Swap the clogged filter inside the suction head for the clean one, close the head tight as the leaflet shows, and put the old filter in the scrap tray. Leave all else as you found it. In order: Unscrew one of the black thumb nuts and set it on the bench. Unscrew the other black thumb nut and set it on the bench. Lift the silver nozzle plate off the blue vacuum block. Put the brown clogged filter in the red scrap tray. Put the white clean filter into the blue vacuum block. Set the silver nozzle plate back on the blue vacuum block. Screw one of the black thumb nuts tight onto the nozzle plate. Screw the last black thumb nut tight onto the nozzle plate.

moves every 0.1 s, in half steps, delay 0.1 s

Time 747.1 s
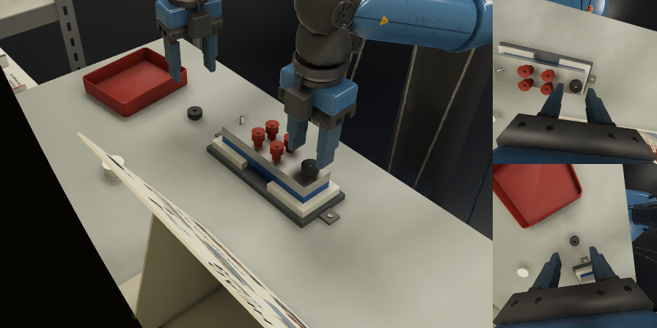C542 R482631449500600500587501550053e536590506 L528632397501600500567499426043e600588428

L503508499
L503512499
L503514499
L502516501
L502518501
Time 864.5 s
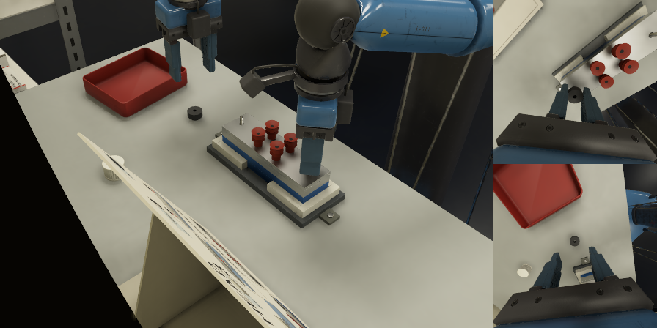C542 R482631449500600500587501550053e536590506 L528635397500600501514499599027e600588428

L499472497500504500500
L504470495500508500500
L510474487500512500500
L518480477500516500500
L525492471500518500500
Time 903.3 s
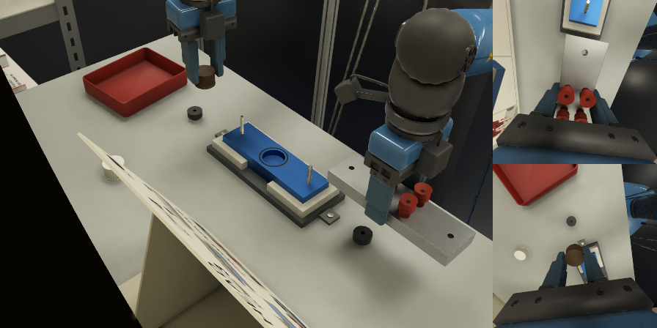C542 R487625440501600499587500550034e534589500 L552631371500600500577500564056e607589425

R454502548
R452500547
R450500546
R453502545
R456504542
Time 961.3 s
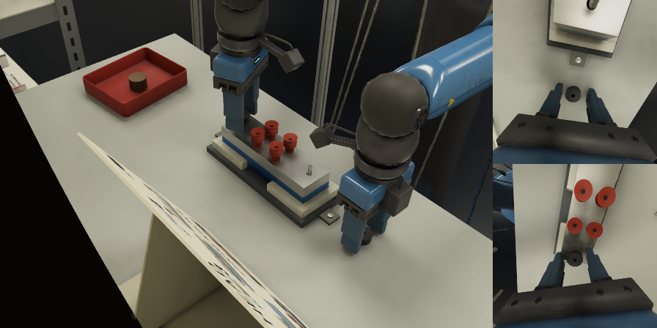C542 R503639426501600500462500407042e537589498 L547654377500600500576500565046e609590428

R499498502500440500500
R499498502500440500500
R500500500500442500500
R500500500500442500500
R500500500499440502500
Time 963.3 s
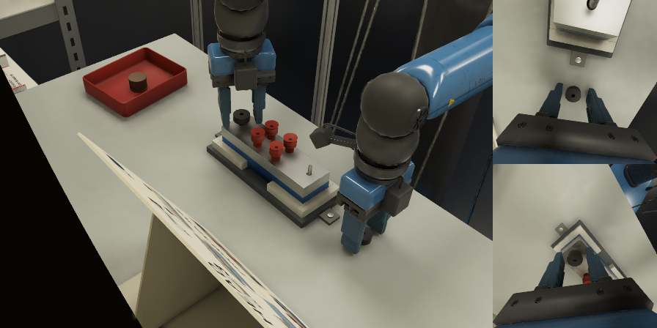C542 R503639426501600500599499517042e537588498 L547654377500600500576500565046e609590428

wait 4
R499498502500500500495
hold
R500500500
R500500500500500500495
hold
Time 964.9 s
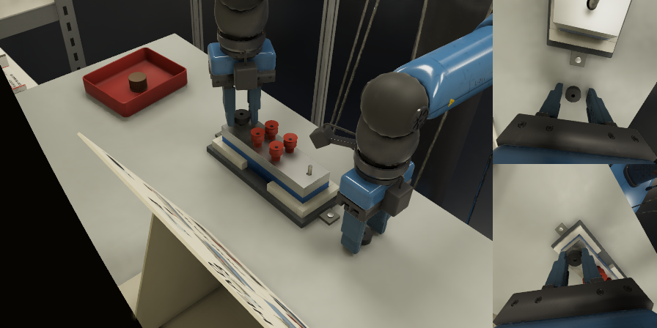C542 R503639426501600500599499517027e537588498 L547654377500600500576500565046e609590428

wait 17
R500500500500518500500
R500500500500550500500
R500500500500570500500
R500500500500576500500
R500500500500578500500
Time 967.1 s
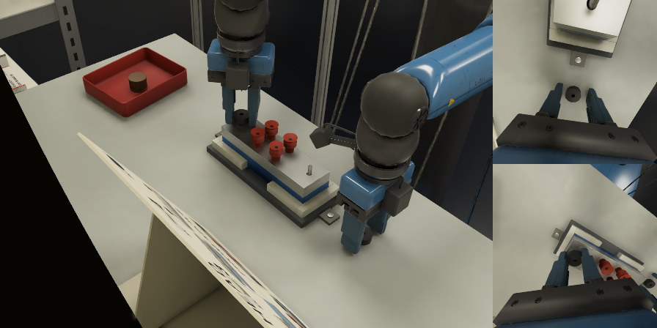C542 R503639426501600500599499485027e537588498 L547654377500600500576500565046e609590428

R500500500500578500500
R500500500500576500500
R500500500500576500500
R500500500500578500500
R500500500500578500500
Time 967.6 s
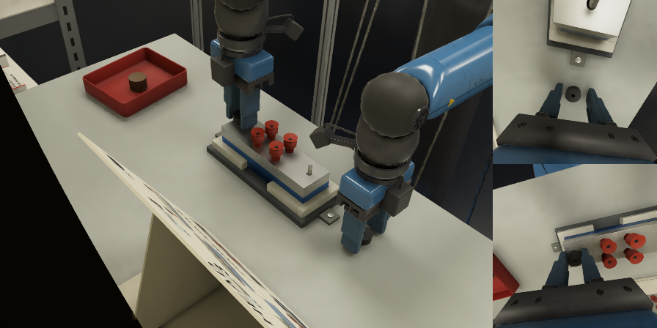C542 R503639426500600500562500422027e537588498 L547654377500600500576500565046e609590428

R500500500500578500500
R500500500500578500500
R500500500500576500500
R500500500501576498500
R500500500501578498500
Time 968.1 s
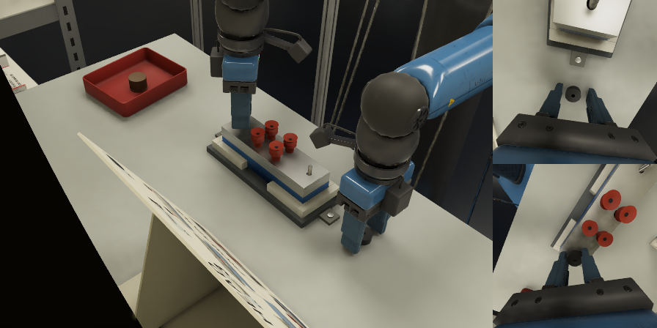C542 R503639426500600500485500401027e537589498 L547654377500600500576500565046e609590428

R500500500500578500500
R500500500500578500500
R500500500500578500500
R500500500502578501500
R500500500500576500500
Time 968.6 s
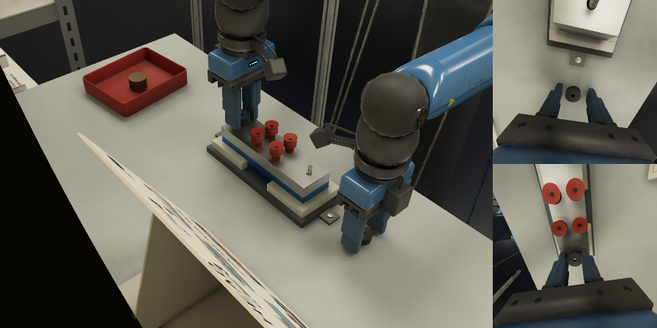C542 R503639426500600499426500433027e537589498 L547654377500600500576500565046e609590428

R500500500500576500500
R500500500501560498500
R500500500500528500500
hold
hold
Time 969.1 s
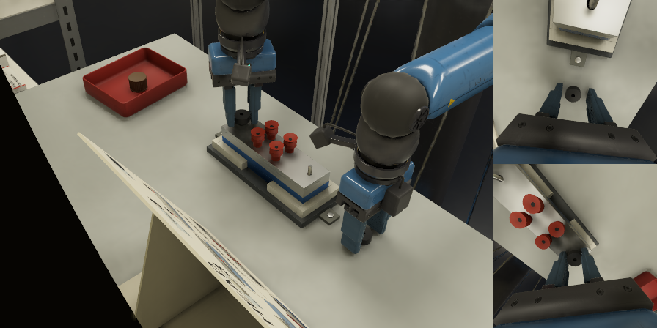C542 R503639426500600500401500483027e537589498 L547654377500600500576500565046e609590428

R500500500500500500515
hold
hold
hold
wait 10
R500498500500486500500
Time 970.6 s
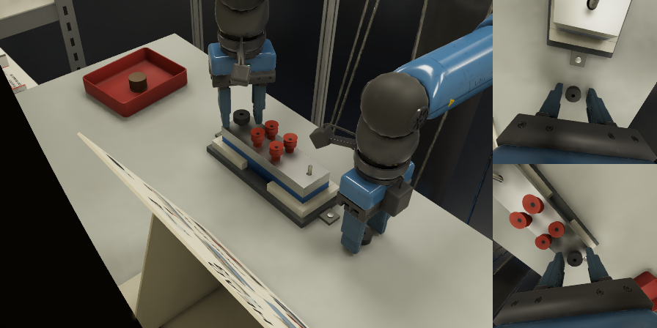C542 R503639426500600500401500483042e537589498 L547654377500600500576500565046e609590428

R500498500500462500500
R500500500500446500500
R500500500500440500500
R500500500500440500500
R500500500500440500500
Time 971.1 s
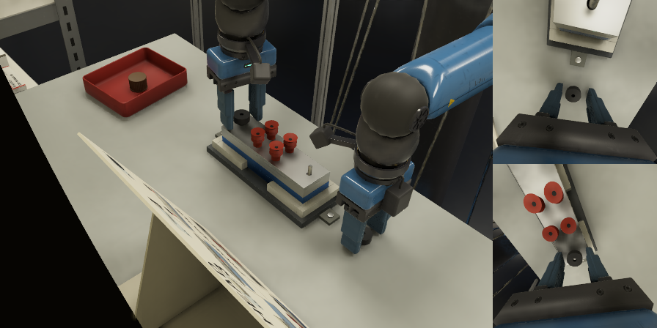C542 R503639426500600500414500448042e537589498 L547654377500600500576500565046e609590428

R502500501498440499500
R502498501498440499500
R499498502500440500500
R499500502500440500500
R500500500500440500500
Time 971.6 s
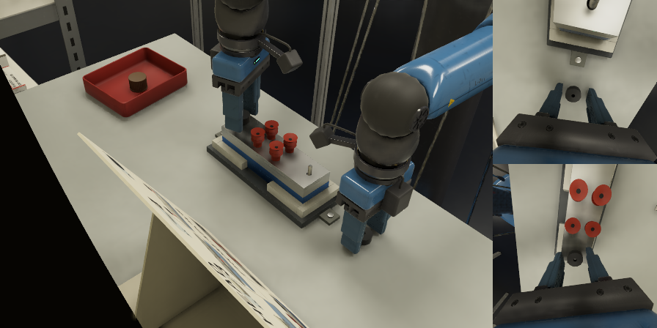C542 R503639426501600499452500412042e537589498 L547654377500600500576500565046e609590428

R500500500500440500500
R500500500499440502500
R500500500500440500500
R502500501500440500500
R502498501500442500500
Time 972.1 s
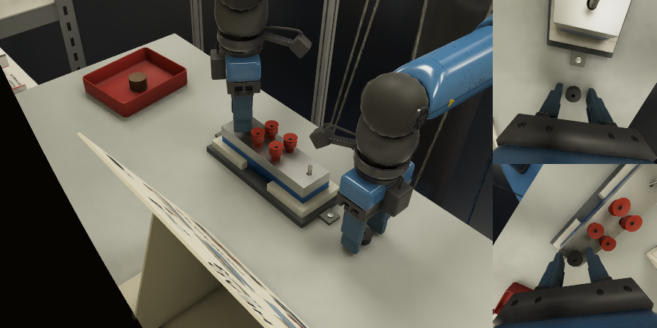C542 R503639426501600499514499401042e537589498 L547654377500600500576500565046e609590428

R500498500500442500500
R501500498500440500500
R500500500500440500500
R500500500500440500500
R500500500498440499500
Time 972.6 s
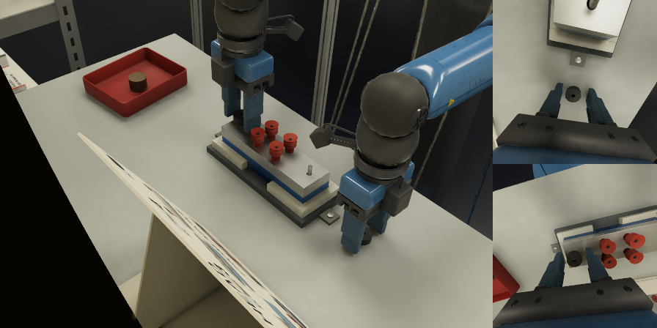C542 R503639426501600500566499425042e537588498 L547654377500600500576500565046e609590428

R500500500498440499500
R499498502500440500500
R500498500500440500500
R500500500499440502500
R500500500499440502500
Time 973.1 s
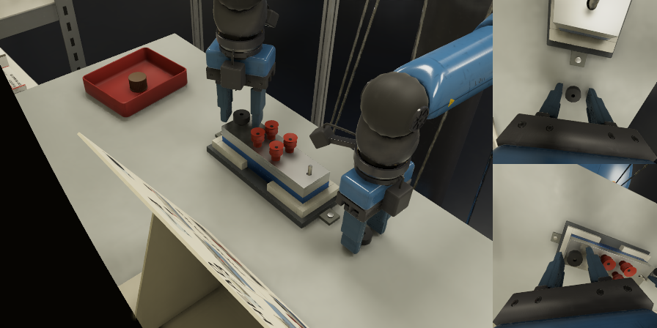C542 R503639426502600500596498473042e536588498 L547654377500600500576500565046e609590428

R500500500500440500500
R500500500500454500500
R499500502500480500500
hold
hold
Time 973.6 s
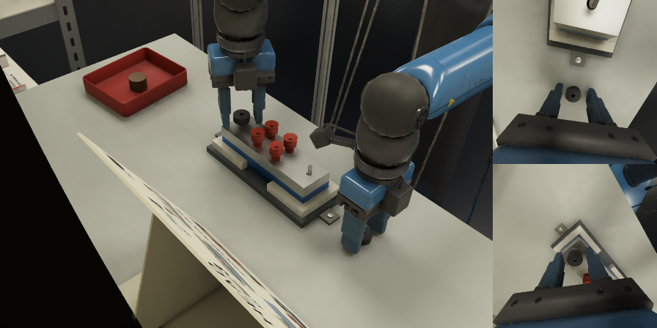C542 R503639426501600500599499517042e537588498 L547654377500600500576500565046e609590428

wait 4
R501498498500500500495
hold
hold
hold
R499500502500500500505
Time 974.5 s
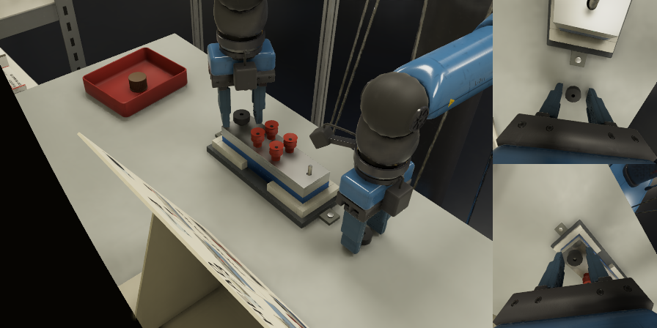C542 R503639426501600500599499517042e536588498 L547654377500600500576500565046e609590428

R499500502500500500505
R502500501500500500505
R502500501500500500505
R500500500500500500505
R500500500500500500505
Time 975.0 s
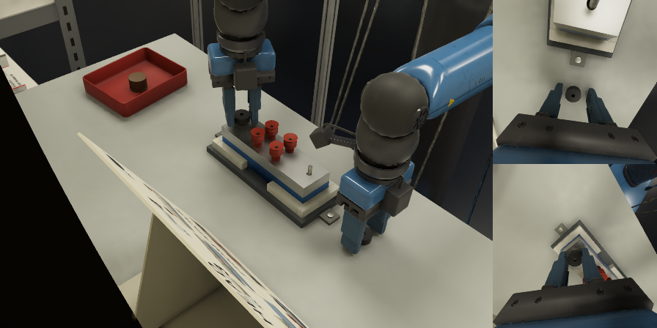C542 R503639426501600500599499517028e537588498 L547654377500600500576500565046e609590428

hold
hold
hold
hold
R500500500500500500505
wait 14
R500500500500518500500
R500500500500550500500
R500500500500570500500
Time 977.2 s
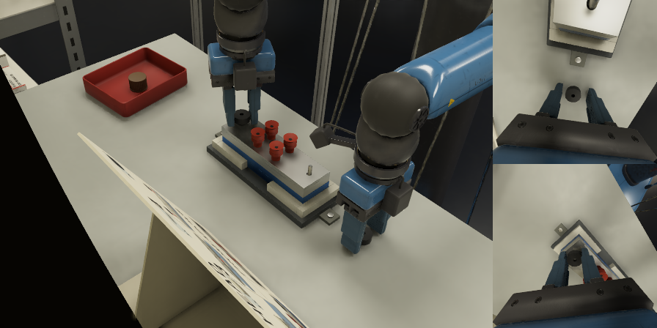C542 R503639426501600500599499515027e537588498 L547654377500600500576500565046e609590428

R500500500500576500500
R500500500500576500500
R500500500500578500500
R500500500500578500500
R500500500501576498500
